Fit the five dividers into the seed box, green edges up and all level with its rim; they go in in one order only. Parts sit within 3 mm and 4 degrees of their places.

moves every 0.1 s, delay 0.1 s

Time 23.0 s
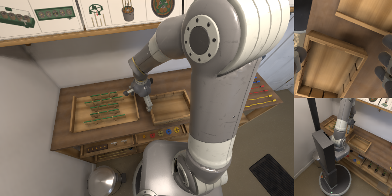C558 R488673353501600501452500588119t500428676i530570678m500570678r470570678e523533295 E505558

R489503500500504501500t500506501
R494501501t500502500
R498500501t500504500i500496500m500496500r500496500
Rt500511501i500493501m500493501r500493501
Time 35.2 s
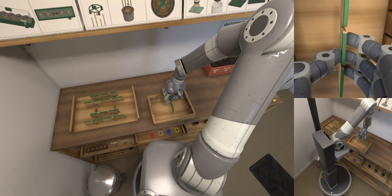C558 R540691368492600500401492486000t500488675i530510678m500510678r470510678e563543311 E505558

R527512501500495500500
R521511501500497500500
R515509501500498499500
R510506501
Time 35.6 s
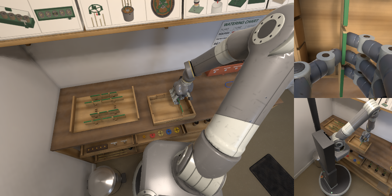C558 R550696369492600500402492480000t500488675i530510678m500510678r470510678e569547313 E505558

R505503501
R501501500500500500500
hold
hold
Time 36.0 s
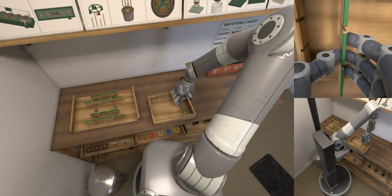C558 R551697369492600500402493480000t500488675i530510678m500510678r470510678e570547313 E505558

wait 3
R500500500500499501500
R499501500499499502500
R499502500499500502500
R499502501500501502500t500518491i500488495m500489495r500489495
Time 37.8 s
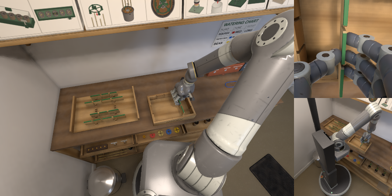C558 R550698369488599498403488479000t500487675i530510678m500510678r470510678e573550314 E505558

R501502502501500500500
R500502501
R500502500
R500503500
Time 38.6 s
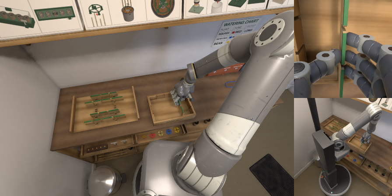C558 R550700370488599499403488479000t500487675i530510678m500510678r470510678e574551315 E505558

R500502500
R500503500
R500504501
R500500500500500500500
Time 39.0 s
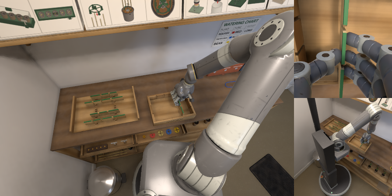C558 R550701369488599499403488479000t500487675i530510678m500510678r470510677e574551316 E505558

R500498501
hold
hold
hold
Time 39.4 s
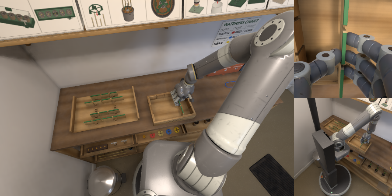C558 R550701369488599499403488479000t500487675i530510678m500510678r470510678e574551315 E505558

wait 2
R499501500499500500500
hold
R500501500499500499500
R500502500
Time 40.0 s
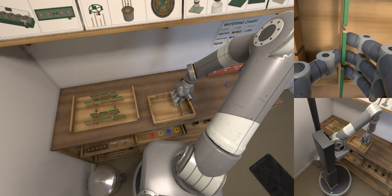C558 R550701369488599498403488479000t500487675i530510678m500510678r470510678e573551316 E505558

R499502501498500500500
R499501501498500500500
R500501501498500499500
R500502500i500487494m500490496
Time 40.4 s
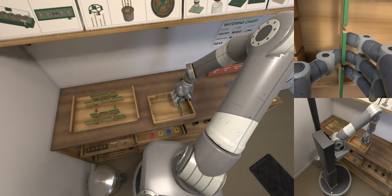C558 R550702370489599496403488479000t500487675i530510678m500510678r470510678e573552318 E505558

R500502500
R501502499
R501503499
R500503500
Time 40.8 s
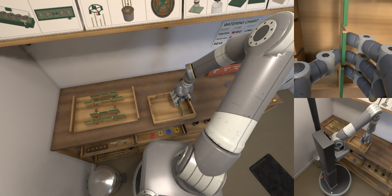C558 R550703369489599495403489480000t500487675i530510678m500510678r470510678e573553318 E505558

R499503500
R499503500
R500502499
R500502499
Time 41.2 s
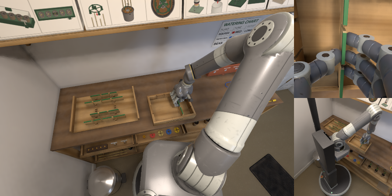C558 R550704369489599495403489480000t500487675i530510678m500510678r470510678e573553319 E505558

R500502499499500500500
R500502499
hold
R500501499
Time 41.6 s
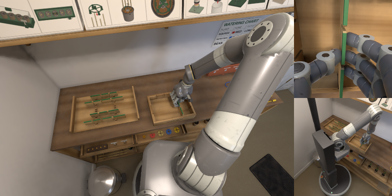C558 R550705369489599495403489480000t500487675i530510678m500510678r470510678e573554320 E505558

hold
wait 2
R501501499
R501502500501500500500
R501503500
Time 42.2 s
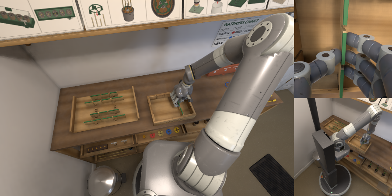C558 R550706369489599495403489480000t500487675i530510678m500510678r470510678e573554320 E505558

R500503500501500501500
R500503501
R501504501
R500504500
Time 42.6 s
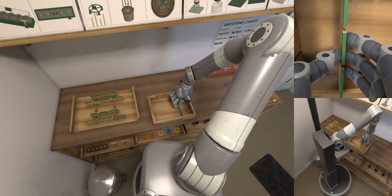C558 R550707369489599496403488480000t500487675i530510678m500510678r470510678e574556321 E505558

R500504500
R500504500
R500504500
R500504500
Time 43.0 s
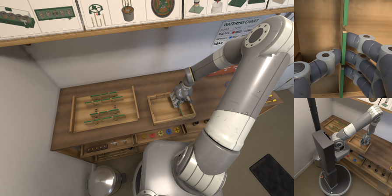C558 R550709369489599496403488480000t500487675i530510678m500510678r470510678e574557322 E505558

R500504500
R500504500
R500504500
R500503500
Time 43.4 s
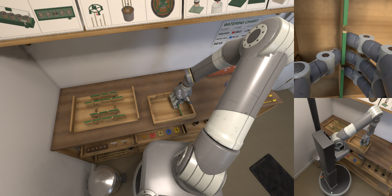C558 R550711369489599496403488480000t500487675i530510678m500510678r470510678e574558323 E505558

R500503500
hold
R500500500
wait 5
Rt500516493i500489495m500491496r500491496
Rt500507497i500495498m500496498r500496498
Rt500499500i500501500m500501500r500501500
Rt500498500i500502500m500502500r500502500
Rt500497500i500503500m500503500r500503500
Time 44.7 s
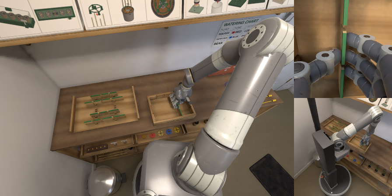C558 R550712370489599496403488480003t500485676i530511678m500511678r470512678e574558323 E505558

Rt500496500i500504500m500504500r500504500
Rt500495500i500506500m500505500r500505500
Rt500497500
Rt500498500i500503500
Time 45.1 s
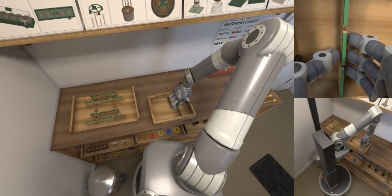C558 R550712369489599496403488480012t500481676i530517678m500516678r470516678e574558323 E505558

hold
Rm500501500
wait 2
R500496499
R500491499
R501487500
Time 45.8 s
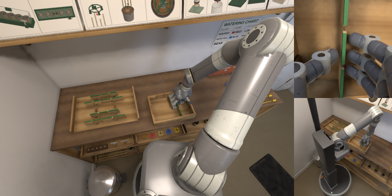C558 R550710369489599496403488480014t500480676i530518678m500518678r470517678e574557322 E505558

R502486500
R502487500
R500490500
R500494500
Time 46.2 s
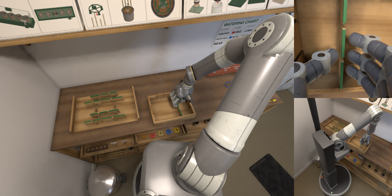C558 R551705369489599496403488480014t500480676i530518678m500518678r470517678e574554319 E505558

hold
hold
R495498499500501500500
R490494498500503500500
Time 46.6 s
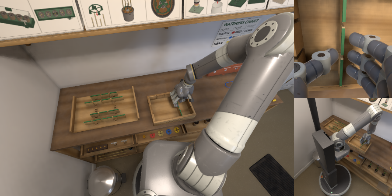C558 R551704369489599496403488480014t500480676i530518678m500518678r470517678e573553318 E505558

R485490497500504500500
R480487496500505500500
R472488493500508500500
R466491491500510500500
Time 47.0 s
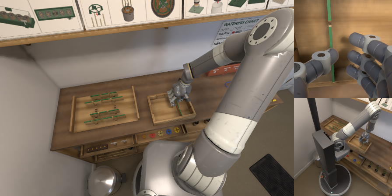C558 R543699368488599497402488487014t500480676i530518678m500518678r470517678e567548316 E505558

R461495491500512499500
R459498491500515500500
R459499490500516500500
R460499489500516500500
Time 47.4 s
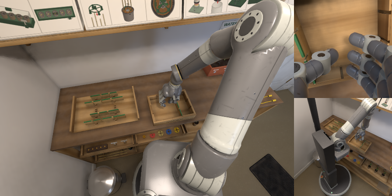C558 R526697364489599500401489508014t500480676i530518678m500518678r470517678e554544316 E505558

R461499490501515500500
R462500492501515500500
R462501492500516500500
R462500492500516500500
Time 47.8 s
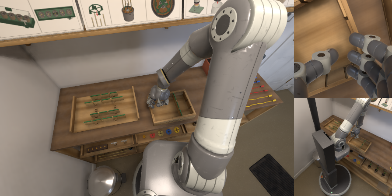C558 R508697359490599503406489532014t500480676i530518678m500518678r470517678e540542315 E505558

R463500492500516500500
R465500491500515500500
R466500491501515500500
R465500491501516500500
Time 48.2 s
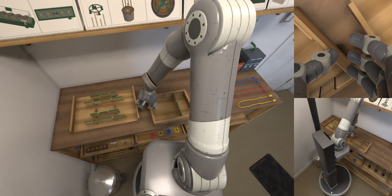C558 R492697356491599505416490554014t500480676i530518678m500518678r470517678e525542313 E505558

R464500491500516500500
R464500491500516500500
R463499491501515500500
R460499491501515500500
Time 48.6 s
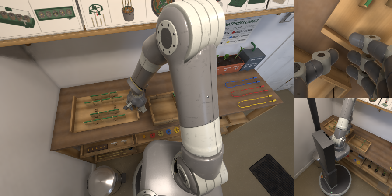C558 R476697351493599508432489573014t500480676i530518678m500518678r470517678e511542308 E505558

R458499489500516500500
R458499489500516500500
R459499489501515500500
R459500488501514500500
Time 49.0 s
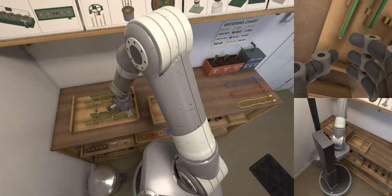C558 R458697347495599510452489587014t500480676i530518678m500518678r470517678e496545301 E505558

R457500489500513500500
R457499490500512500500
R461502492501510500500
R466507493501508500500
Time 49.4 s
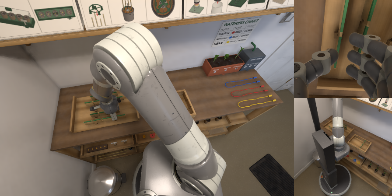C558 R439697342498599511471489595014t500480676i530518678m500518678r470517678e484549295 E505558

R472510493500505501500
R479512494500504501500
R485510495
R489507497501501500500
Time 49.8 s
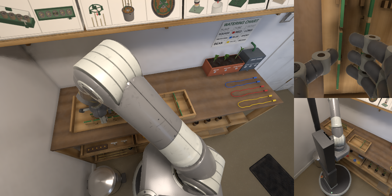C558 R428702339499599511479489597014t500480676i530518678m500518678r470517678e476555293 E505558

hold
R499501500
R501500500500500501500
hold
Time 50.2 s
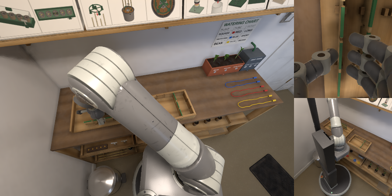C558 R426703339499599512479488597014t500480676i530518678m500518678r470517678e474556293 E505558

R500500500
hold
hold
R501502500
R501504499
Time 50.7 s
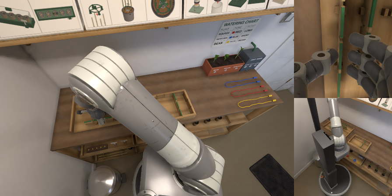C558 R426703339498599512479488597014t500480676i530518678m500518678r470517678e474556293 E505558

R501506499
R501506500
R501505500
R500504500
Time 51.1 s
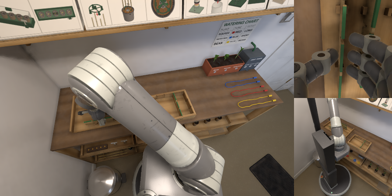C558 R426706339499599512479488597014t500480676i530518678m500518678r470517678e473558294 E505558

R500505499
R500506499
R501506500
R501505500
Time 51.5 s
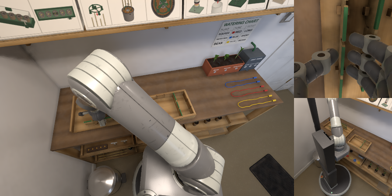C558 R426708338499599512479488597014t500480676i530518678m500518678r470517678e472559294 E505558

R500505500
R500505500
R500506501
R501506501
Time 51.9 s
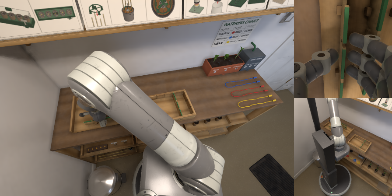C558 R426711339498599512479488597014t500480676i530518678m500518678r470517678e471561295 E505558

hold
hold
hold
Rt500505500i500495500m500495500r500495500
hold
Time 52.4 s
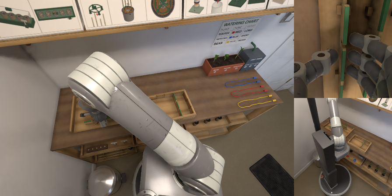C558 R426712339498599512479488597014t500481676i530518678m500518678r470517678e471561296 E505558

Ri500494500m500495500r500495500
Rt500505500i500494500m500495500r500495500
Rt500505500i500494500m500495500r500495500
Rt500499500i500499500m500495500r500495500
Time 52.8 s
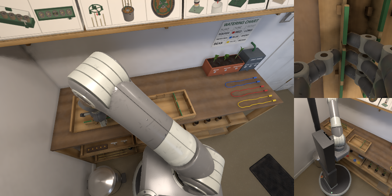C558 R426712339498599512479488597003t500486676i530511679m500512678r470511678e471561296 E505558

Rt500505498i500497498m500498499r500497499
Rt500515493i500492496m500494497r500493497
Rt500525487i500487494m500490494r500489494
Rt500526486i500487494m500488494r500488494
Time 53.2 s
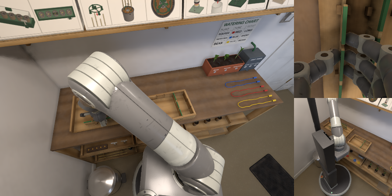C558 R426712339499599512479488597000t500486676i530510678m500510678r470509678e471561295 E505558

Ri500486494m500487495r500487494
Rm500487495
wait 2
R500497500
R499494500
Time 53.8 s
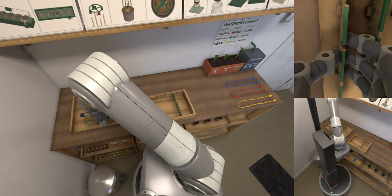C558 R426712339498599512479488597000t500487675i530510678m500509678r470509678e471561295 E505558

R500491500
R501490500
R500490500
R500492500
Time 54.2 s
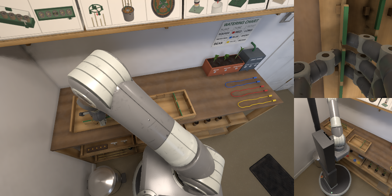C558 R426708339498599512479488597000t500487675i530509678m500509678r470509678e473559294 E505558

R500496500
hold
hold
hold
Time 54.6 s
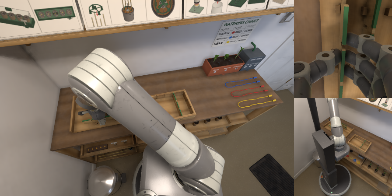C558 R426706339498599512479488597000t500487675i530509678m500509678r470509678e473558294 E505558

R500496499
R500493499
R500488499
R501484500
R503480500
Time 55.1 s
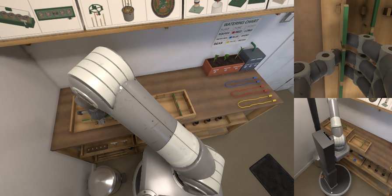C558 R426702338498599512479488597000t500487675i530509678m500509678r470509678e476555292 E505558

R506478500
R515479502
R526482504
R534487505
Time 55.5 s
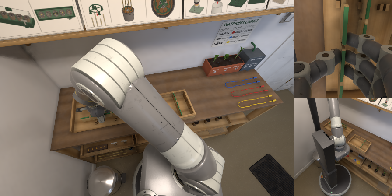C558 R433692339498599512479488597000t500487675i530509678m500509678r470509678e483548291 E505558

R537492506
R538495506
R538496505
R537497504
